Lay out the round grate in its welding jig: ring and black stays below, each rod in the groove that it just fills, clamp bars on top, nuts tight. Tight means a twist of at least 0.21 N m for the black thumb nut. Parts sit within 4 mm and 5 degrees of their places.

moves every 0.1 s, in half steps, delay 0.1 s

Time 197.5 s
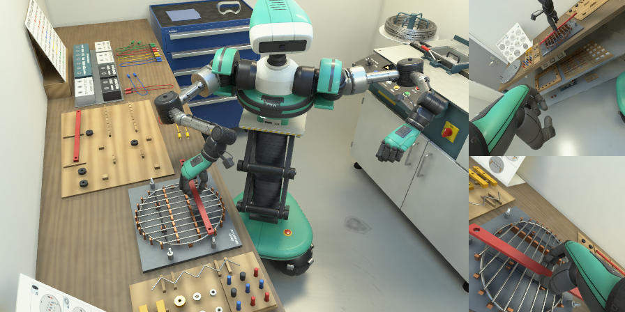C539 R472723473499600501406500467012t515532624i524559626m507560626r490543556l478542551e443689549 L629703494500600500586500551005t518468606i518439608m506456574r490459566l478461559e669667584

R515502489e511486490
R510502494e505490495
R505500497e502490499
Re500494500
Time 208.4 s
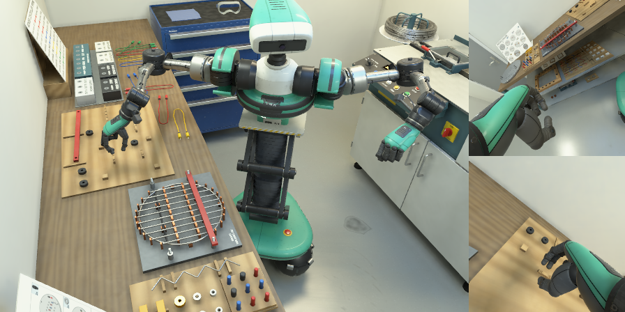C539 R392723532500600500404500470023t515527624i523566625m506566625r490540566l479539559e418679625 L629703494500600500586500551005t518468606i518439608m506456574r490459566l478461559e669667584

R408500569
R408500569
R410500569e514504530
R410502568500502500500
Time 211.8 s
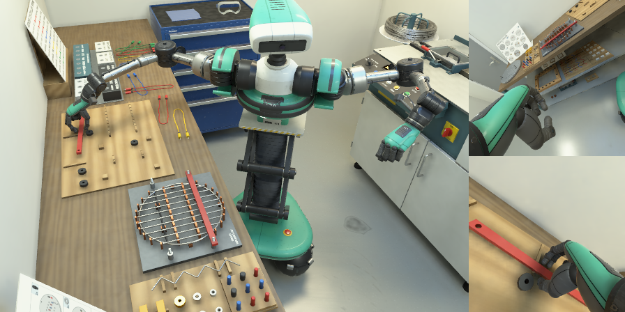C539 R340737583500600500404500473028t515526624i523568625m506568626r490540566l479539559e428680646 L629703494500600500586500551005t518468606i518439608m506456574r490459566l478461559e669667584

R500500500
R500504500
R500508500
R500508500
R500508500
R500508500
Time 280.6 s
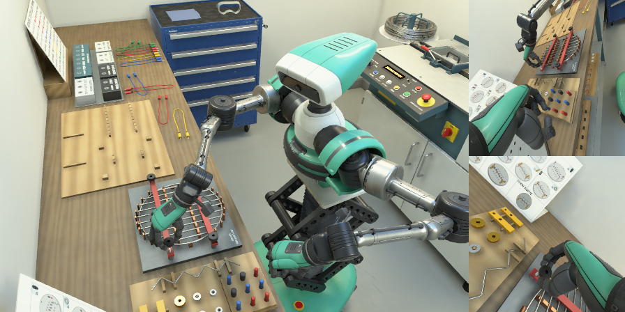C539 R457723422500600500412500452021t515527624i524562625m507565625r490543556l478542551e492675519 L534703384500600500590500455005t518468606i518439608m506456574r490459566l478461559e631668400

R500508500
R500510500
R500510500
R500510500
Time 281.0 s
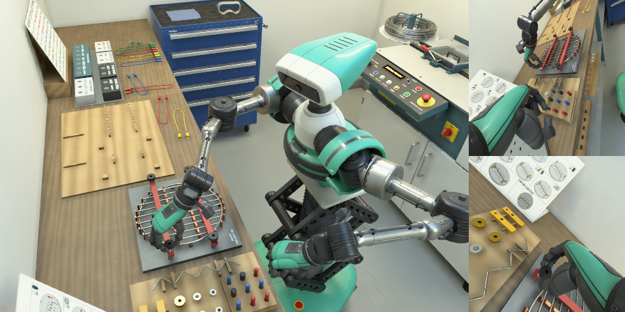C539 R457725421500600500412500452021t515527624i524562625m507565625r490543556l478542551e492676519 L534703384500600500590500455005t518468606i518439608m506456574r490459566l478461559e631668400

R500510502
R500510502
R500510500
R500508500t503511498i499495499
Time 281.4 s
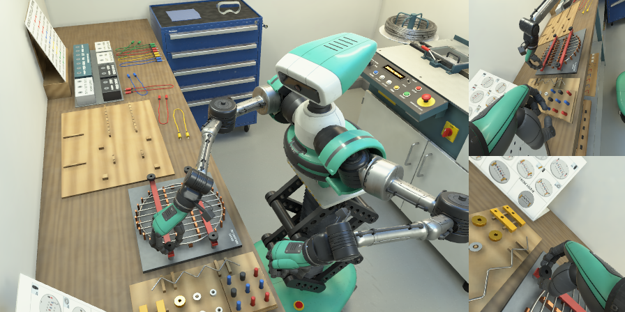C539 R457727421500600500412499452021t515527624i524562625m507565625r490543556l478542551e492677519 L534703384500600500590500455005t518468606i518439608m506456574r490459566l478461559e631668400

hold
hold
hold
hold
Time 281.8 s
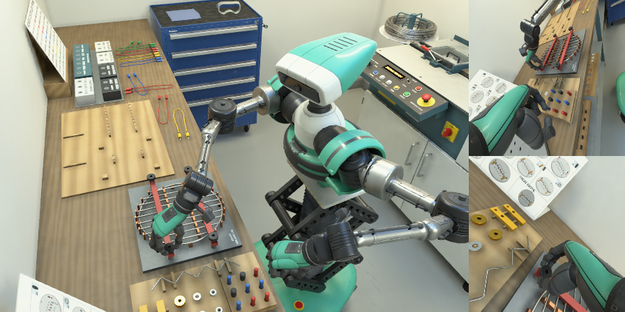C539 R457728421500600500412500452021t516528625i524562626m507565625r490543556l478542551e492678519 L534703384500600500590500455005t518468606i518439608m506456574r490459566l478461559e631668400

Lt500502504i499496505m500500503
Lt500513514i499484514m499499518
Lt500527518i501469517m498480540
Lt498537513i503463510m499453545
Rt501510497 Lt499528506i505475503m501440533
Lt498519499i505489499m502457513
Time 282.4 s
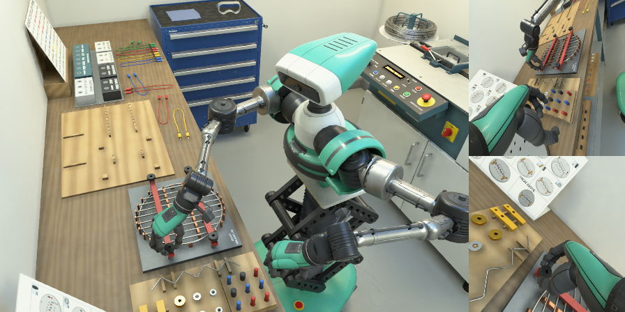C539 R457728421500600500412500452021t516528625i524562626m507565625r490543556l478542551e492678519 L534703384500600500590500455053t518492624i518409626m504440613r490459566l478461559e631668400

Lt499509498i504495499m501477501
hold
hold
Rt500507499i499497499m500496499 Lt499498501i500501500m500502500
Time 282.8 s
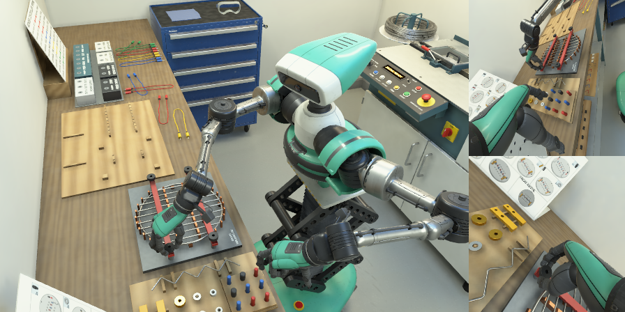C539 R457728421500600500412500452021t516528624i524562626m507565625r490543556l478542551e492678519 L534703384500600500590500455096t516511623i524395625m506394625r490459566l478461559e631668400

Rt500502500i500499500m500499500
Rt500499500i500501500m500501500
Rt500499500i500502500m500501500
Rt500498500i500502500m500502500
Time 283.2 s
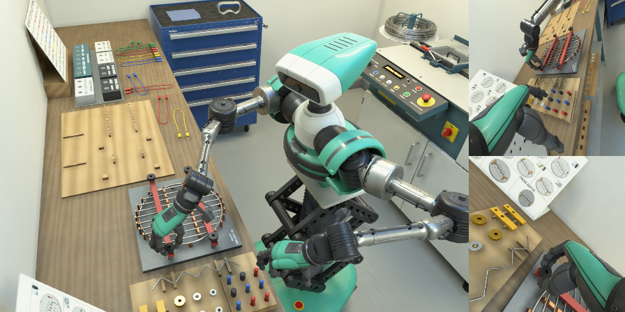C539 R457728421500600500412500452023t516527625i525564626m507567626r490543556l478542551e492678519 L534703384500600500590500455096t515509624i524397625m506397625r490459566l478461559e631668400

Rt500497500i500503500m500502500
Rt500494500i500509500m500507500r500499502l500499501
Rr500497503l500500503
Rm500504500r500498506l500499504
Rt499499500r500499504l501497504
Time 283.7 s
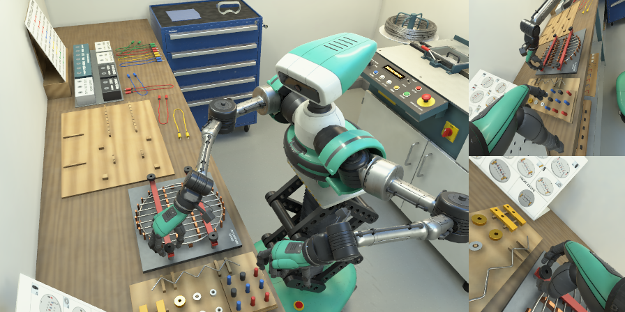C539 R457728421500600500412500452037t516521625i524572626m507574626r490541558l478541553e492678519 L534703384500600500590500455096t515509624i524397625m506397625r490459566l478461559e631668400

Ri499500500l501498504
Rr500500502l501499504
R502494500r500500502
R501482502r500500502
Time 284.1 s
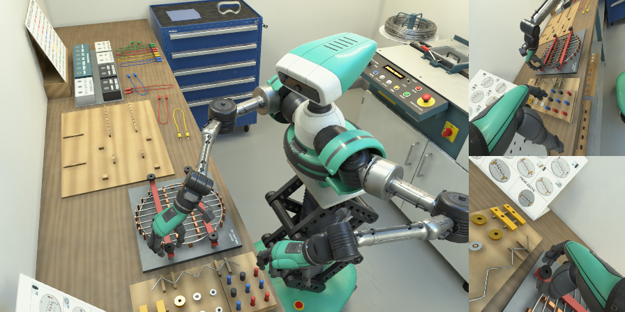C539 R457728421500600500412500452038t515520625i524573626m507574626r490540562l479539557e492678519 L534703384500600500590500455096t515509624i524397625m506397625r490459566l478461559e631668400

R497470512500498500500r500500502l500500501 L497500503500498500500t500495500i500505500m500504500
R485462540500492500500r500500502 L484502509500492500500t500489500i500511500m500510500
R476466568500486500500r500500502e455480578 L467506517500486500500t500487500i500513500m500512500
R467478589500482500500e450488599 L444510530500476500500t500488500i500512500m500512500
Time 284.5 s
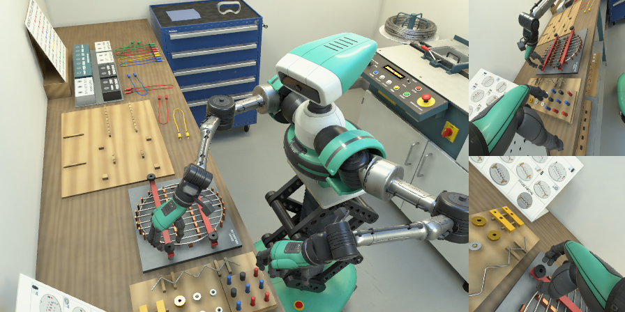C539 R456723425499600500413499450038t515520625i523573626m507574626r490540565l479539559e489675523 L533703385500600500591500458087t515504624i523403625m506401625r490459566l478461559e630668399

R465492599500480498500e456498611 L430514537500468500500t500487500i500513500m500512500
R464500603500478498500e464506611 L423518540500464500500t500486500i500512500m500512500
R464500601500478498500e475506609 L421516539500464500500t500487500i500512500m500512500
R466502601500480498500e484510605 L421516541500464502500t500496500i500505500m500510500
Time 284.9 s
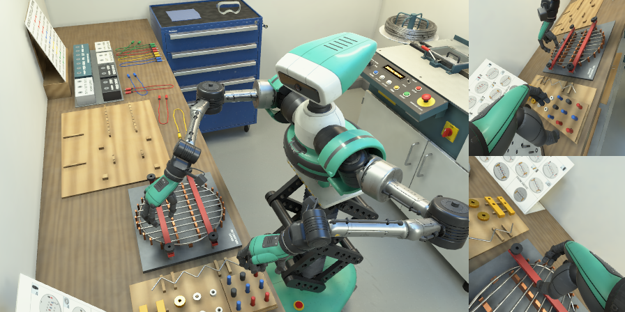C539 R448720445499600499421499438038t515520625i523573626m507574626r490540566l479539559e480674545 L519706391501600500598499478055t515488624i523419625m506416625r490459566l478461559e623669395

R466502601500480498500e493512603 L421516541500462502500t500498500i500504500m500505500
R464500601500480500500e500510597 L421516541500462502500t500498500m500503500
R464500601502478500500e507510592 L419516541498462500500i500502500
R464500601502478499500e511512585 L419516541498462500500t500501500i500501500
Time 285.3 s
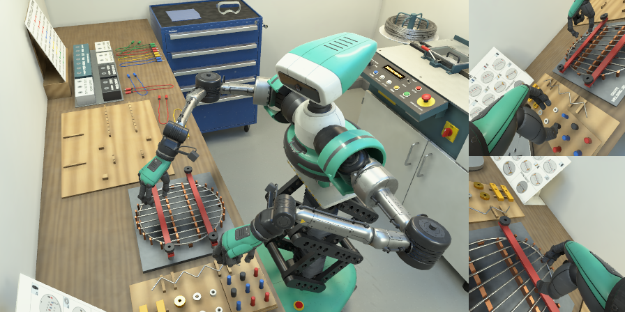C539 R441720466500600499432499427038t515520625i523573626m507574626r490540566l479539559e478676568 L502710400500600501600500505042t515482624i523426625m506425625r490459566l478461559e607680388

R465500597500480498500e515512577 L419516539498462501500t500499500
R469500589500482498500e519510570 L421516539498464501500t500494499i500503499m500503499r500500499l500500499
R474498578500484500500 L421514541498464500500t500499500i501500500m501500500r500500501l501500500
R481498557500488500500 L421516541500462500500t500499500i500499500
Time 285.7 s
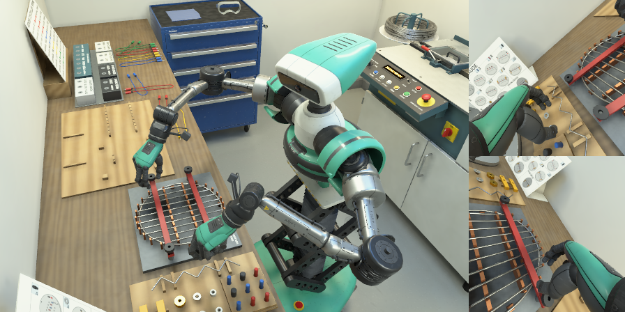C539 R434720487500600499443500418038t515520625i523573626m507574626r490540566l479539559e481678585 L485714408500600500595500532038t515480624i523427625m506427625r490459565l478461559e583693387

R487500538502492499500 L421518539500462500500m500499501l500500501
R490500524 L424518538498464500500t500501500
R494500515500498500500 L430516535498468500500
R498498510 L447510527498476501500
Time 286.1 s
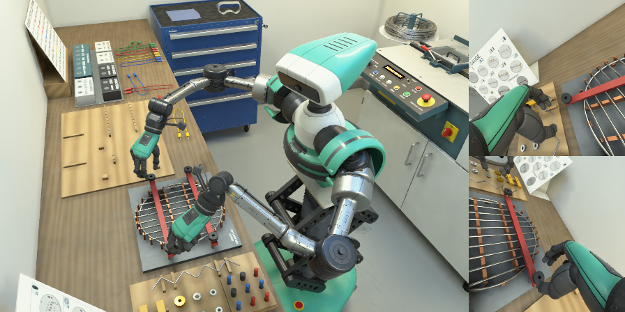C539 R431720496500600500449500414038t515520625i523573626m507574626r490540566l479539559e483680591 L468717416501600501583499556038t515479624i523426625m506426625r490460566l479461560e560699394

R501498506 L465506519498482501500
L479504512498488501500
L486502507500494500500
L491502504500496500500
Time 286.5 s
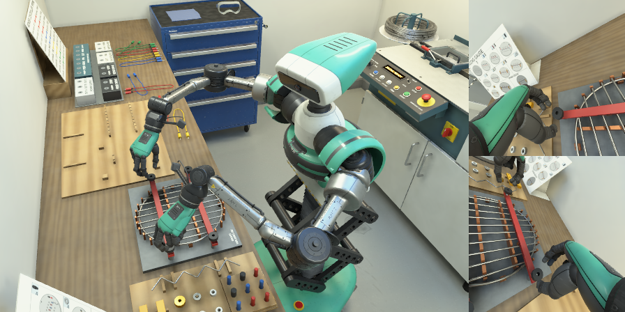C539 R430720498500600500449500414038t515520625i523573626m507574626r490540566l479539559e483680592 L459719421500600500574500567038t515480624i523426625m506427626r490459567l478461560e549700401

L493502503
L498500501e498492500
hold
hold
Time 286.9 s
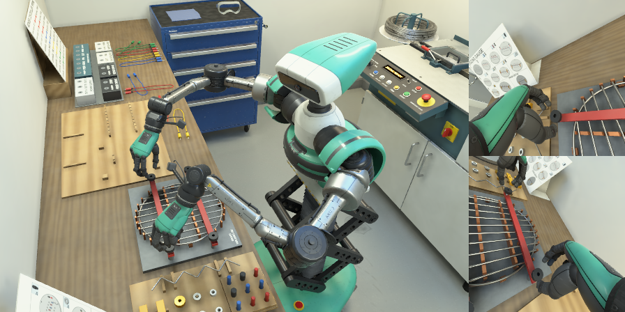C539 R430720497500600500449500414038t515521625i523573626m507574626r490540566l479539559e483680592 L457720421500600500573500569038t515480624i523426625m506427626r490459567l478461560e547699402

R500500500
hold
hold
R502512500 L496510501
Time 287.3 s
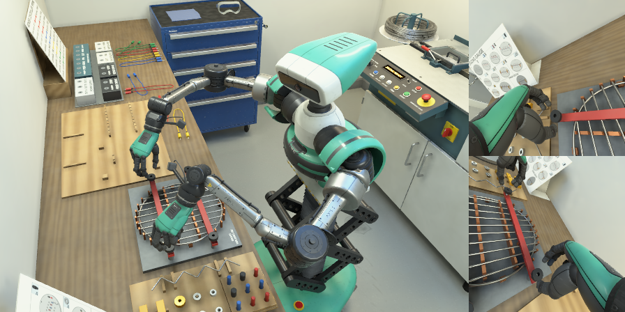C539 R430720497500600500449500414038t515521625i523573626m507574626r490540566l479539559e483680592 L457720421500600500573500569038t515480624i523426625m506427626r490459567l478461560e547699401

R504524501 L494520501
R504530501 L494526501
R502526500 L498526501
R500520500 L500520502
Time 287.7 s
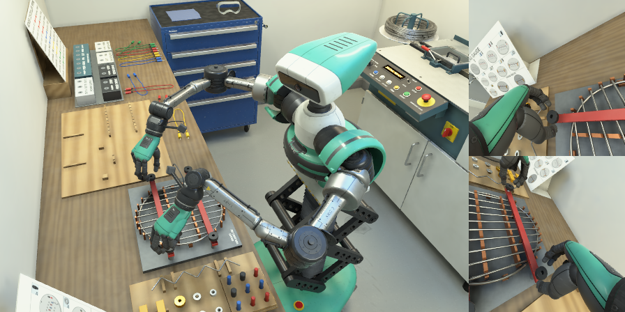C539 R431725498500600500449500414038t515521625i523573626m507574626r490540566l479539559e484681592 L456724421500600500573500569038t515480624i523426625m506427626r490459567l478461560e547700402

R500514500 L500512500
R500508500 L500508500
R502506500 L500506500
hold
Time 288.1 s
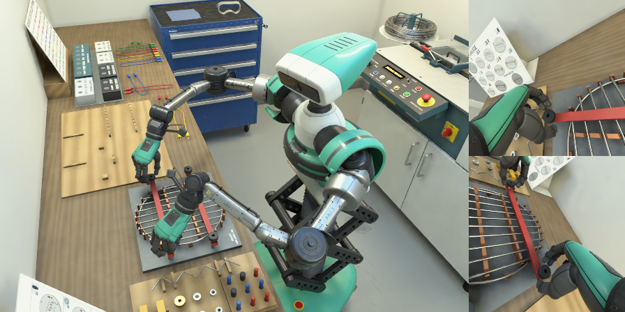C539 R431728498500600500449500414038t515521625i523573626m507574626r490540566l479539559e484683592 L456727422500600500573500569038t515480624i523426625m506427626r490459567l478461560e548702402

R500500500
Rt500504500i500496500m499496500 Lt500497500i500502500m500503500
Rt500509500i500490500m499491500 Lt500492500i500508500m500509500
Rt500504500i500498500m500496500 Lt500488500i500511500m500512500
Rt501507499i500496499m500497499r500500499l500500499 Li500510500m500506499
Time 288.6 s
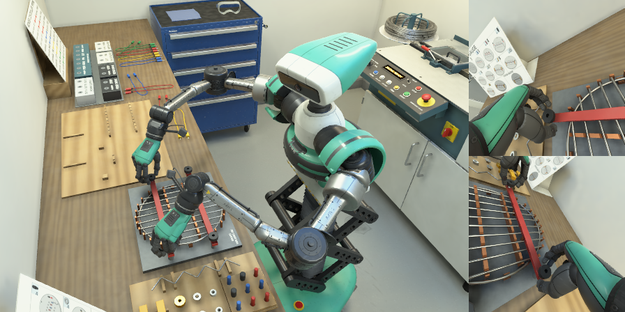C539 R431728498500600500449500414031t515524625i523569626m506570626r490540566l479539559e484683592 L456727422500600500573500569033t515477624i523429625m506430626r490459567l478461560e548702402

Rt501512497i499494498m500495498r500500497l500500497 Lt501500500i500505500m500501499
Rt502517495i499491497m500492497l501500497 L502500500t501497499i500500499m500504498r500500499
Ri499492498r500500497 Lt501492498i499502499m500508498r500500497l501500498
Rr500500497l501501498 Lt501488497i499504499m500509498
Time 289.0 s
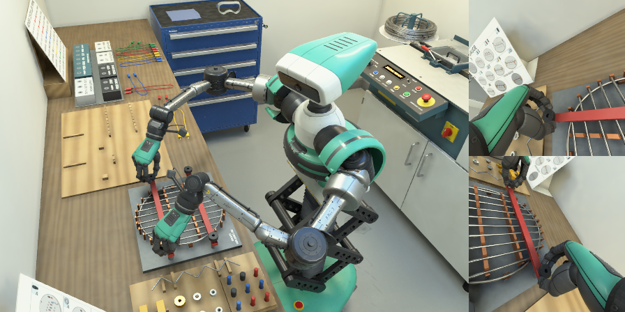C539 R431728498500600500449500414022t515528624i523566625m506566625r490540563l479539557e484683592 L456727422500600500573500569023t515473625i524436626m506433626r490459566l478461560e548702402

Rt501515496l501501498 Lr500500497l501500497
Rr500500497l500500498 Li500504499r499500497
Rr500500497l500500498 Ll500500498
Lr500500497l500500498
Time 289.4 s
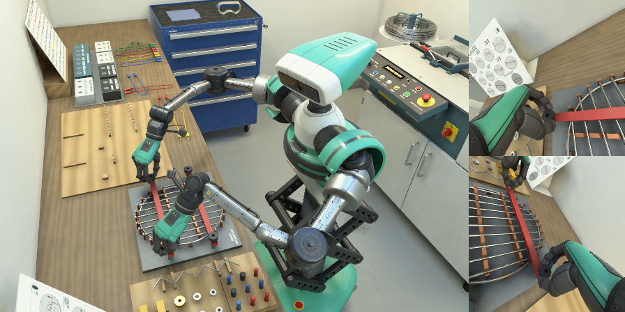C539 R431728498500600500449500414022t515528624i523565625m506565625r490540560l479540554e484683592 L456727422500600500573500569021t515471624i524436625m507434626r490460562l479461557e548702402

Rr500501497l500501498 Lt500490497r500500497l500500498
R500498498500506500500 L500500500500506500500
R502498500500538500500 L502500500500538500500r500499497l500499498
R502498500500574500500r499501499l500501499 L502500500500572500500
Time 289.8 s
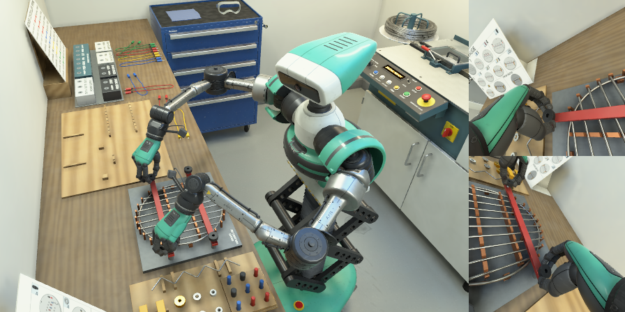C539 R431728498500600500445500417022t514528624i523565625m507565624r491541557l479541552e484683592 L456727422500600500576500565021t515471624i524437625m506434626r490460559l479460554e548702402

R502498499500596500500e492500482 L502500500500594500500r500499498l500499498
R502500499500604500500 L502498500502602500500t500488497i499504499m500509497r500499498l500499498
R500500500500608500500t504515496r500502499 L502498499502606500500t500486496i499505498m500509496
R500498500500610500500e476492418 L502498499501608502500t500485496i499506498m499510496r500499499
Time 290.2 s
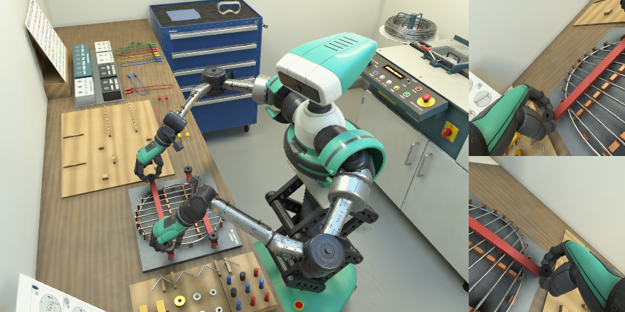C539 R431728498500600499402500481022t513529624i524565625m507566625r490542556l478541551e481683585 L456727422501600499600499491021t516471624i524437625m507435626r490458556l478459552e557701396

R502498500500610500500e478484409 L500498500501608502500r499499499
R502500500500610500500 L500498500502606500500t499485496i499505499
R502500500502610499500e489494395 L498498500500606500500m500509497
R502500500503610497500t503513496e498472393 L498498500500608502500t498486496i499504499m500508497r500499500
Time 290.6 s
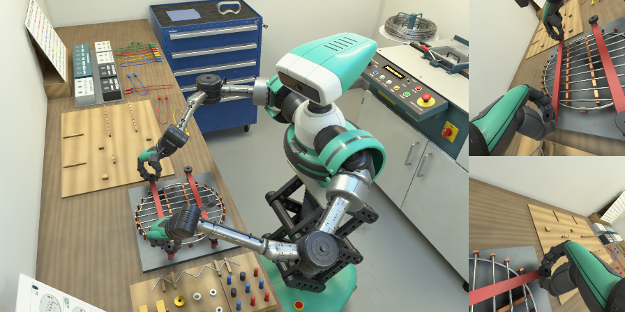C539 R431728498499600498413500550022t514529624i524566625m507566625r490543556l478541551e478681571 L457727421501600499572499430020t517472624i524437625m505436626r490458556l478459551e553701398

R502500500503604497500t501506498i500496499m500497499e507458399 L498498500502604500500t499494498i500502499m500503499
R502500500500596498500t499500500i499500500m500501500e513460407 L498498500500596500500t499500500i500500499m500499500r501500500
R502498500500564500500t499499500i500501500e515458436 L498498501500564500500r500501500
R502496500500494500500t500498500i499501500m500502500e510440494 L500496502500494500500t498501500i500499500m500499500
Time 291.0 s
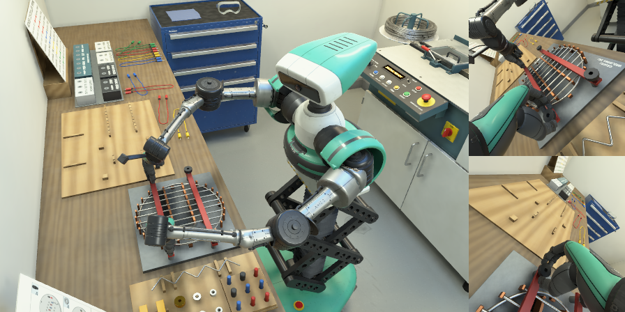C539 R431728497500600500468500595023t514528624i524567625m507567625r490543556l478541551e479674550 L457727421500600500508500400023t518473624i524436625m506435626r490457556l478459551e536693410

R502498500502434500500t500498500i500502500m500502500e502442546 L501498502498434500500t498501500i500499500m500498500
R501498502502404500500t500496500i500503500m500504500 L504498501500406500500t498502500i500497501m500496500
R501498502500394500500t500493500i500506500m500506500r500499502l500499503 L501498502502394500500t499507500i500491501m500492500r500500503l500501501
R500498502500390500500m500506500r500498506 L500498502502390500500i499490501r500501504l501502505
